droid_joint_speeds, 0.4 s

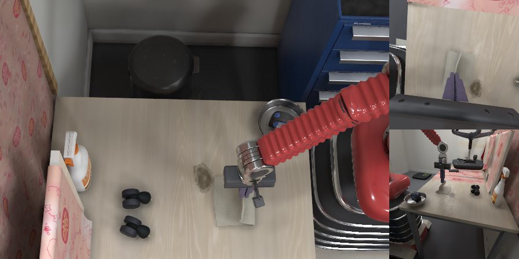R joints -16 25 110 1 47 -76, 510 148 86, -3 1 -100, 100 4 -2, 3. Camera 723 661 1800, -4 -38 -93, -100 0 5

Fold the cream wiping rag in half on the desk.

[0.07, 0.58, -0.70, 0.07, 0.47, -0.12, 1.00]
